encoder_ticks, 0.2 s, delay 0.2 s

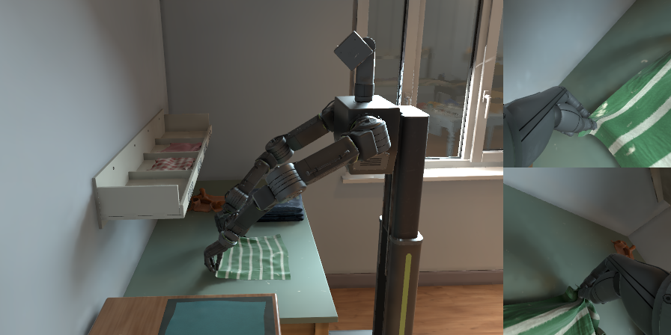R joints 58 14 -96 60 31 -77 116, 577 -131 49, 0 0 -100, 64 -77 0, 0, tips 12 34 105, 15 44 106, 2 43 106, -11 39 102, -23 39 91. L joints 73 26 -123 73 31 -33 91, 581 143 48, -2 0 -100, -99 11 2, 0, tips 13 -34 106, 14 -44 106, 4 -42 106, -11 -39 103, -24 -40 92. Torso joints 827. Base. Camera 425 1528 867, 1 -95 -31, -100 -1 -2
2711,2205,957,2736,2398,1169,3369,0,12,34,105,15,44,106,2,43,106,-11,39,102,-23,39,91,2875,2342,651,2882,2396,1667,3079,0,13,-34,106,14,-44,106,4,-42,106,-11,-39,103,-24,-40,92,827,0,0,2048

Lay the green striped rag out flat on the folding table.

2684,2134,985,2602,2408,1163,3417,0,15,57,94,17,31,101,4,36,102,-11,39,102,-23,39,91,2859,2310,640,2812,2452,1704,3041,0,16,-60,95,16,-31,100,4,-36,103,-10,-39,103,-23,-40,92,827,0,0,2048
